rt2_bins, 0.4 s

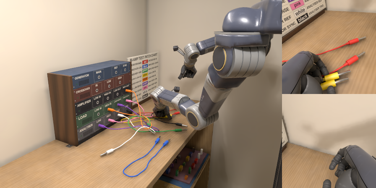R 471 -436 1007, 44 -4 -90, -8 -100 0, 12, tips 17 28 107, 17 66 108, 7 44 74, -10 41 66, -21 39 59. L 472 -255 819, -29 -34 -90, -75 66 0, 12, tips 17 -27 107, 18 -65 107, 7 -43 75, -10 -40 66, -21 -39 59. Base. Camera -5 840 1311, 49 -82 -28, -86 -51 -1

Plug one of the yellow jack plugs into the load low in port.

0 128 128 128 128 128 128 222 128 128 128 128 128 128 128 128 128 128 128 128 128 128 128 128 128 128 128 128 128 255 130 115 122 131 141 121 128 128 124 128 128 124 129 128 125 128 128 128
